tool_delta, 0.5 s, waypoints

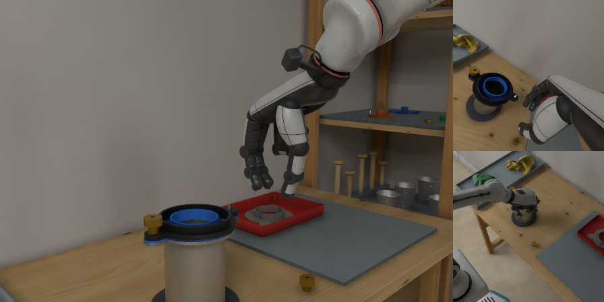R 80 191 739, -2 100 2, -60 -3 80, 39, tips 21 36 177, 33 97 178, 9 97 178, -14 57 94, -31 56 85. Base. Camera 404, 0 18 98, 100 0 0

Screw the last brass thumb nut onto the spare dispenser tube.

R445489535499502433501t500500500m500500500l501500499 B500500500
